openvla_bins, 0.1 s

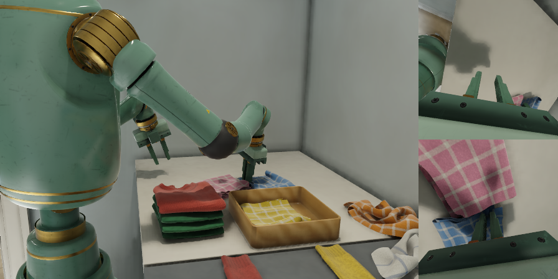R 120 121 1203, -8 92 39, -44 -38 81, 9. L -158 62 1263, 29 86 41, 90 -39 20, 30. Base. Camera 1222, 1 -97 -24

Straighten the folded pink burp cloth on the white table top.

128 129 128 128 128 128 15 128 128 128 128 128 128 70 128 128 128
